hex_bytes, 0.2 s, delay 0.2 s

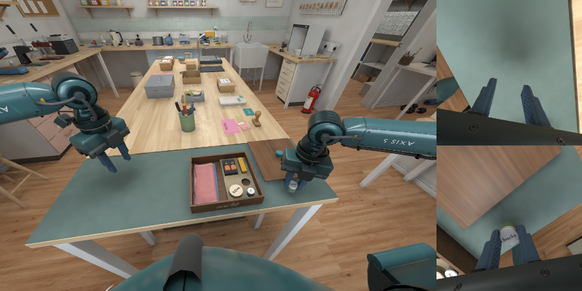R 230 396 274, 0 100 0, 96 0 -29, 26. L -287 325 301, 0 100 -1, 36 1 93, 40. Base. Camera 437, 0 66 75, 100 0 0

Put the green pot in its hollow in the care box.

7AB60A7518047E7A3FFFF800800800800800800A2E800800800
